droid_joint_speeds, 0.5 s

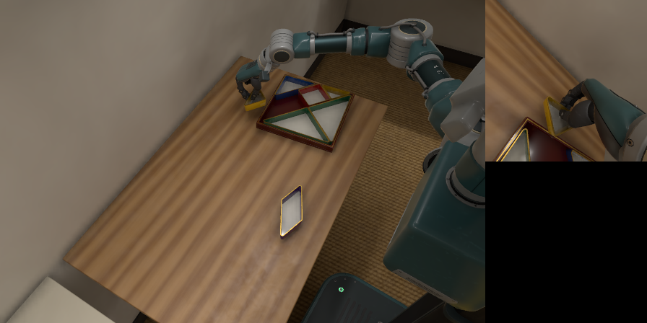R joints 84 55 -92 82 77 -51 18, 650 -271 81, -6 -2 -100, 97 23 -7, 0, tips 15 39 124, 23 52 125, 7 51 125, -10 42 56, -22 41 51. Torso joints 650. Camera 167 436 908, 35 -47 -81, -83 -56 -3

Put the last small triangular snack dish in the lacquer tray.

[-0.05, 0.40, 0.04, 0.30, 0.04, 0.01, -0.09, 1.00, 0.000, 0.000, 0.000, 0.000, 0.000, 0.000, 0.000, 0.000, 0.000, 0.000, 0.000, 0.000, 0.000, 0.000, 0.000, 0.000]
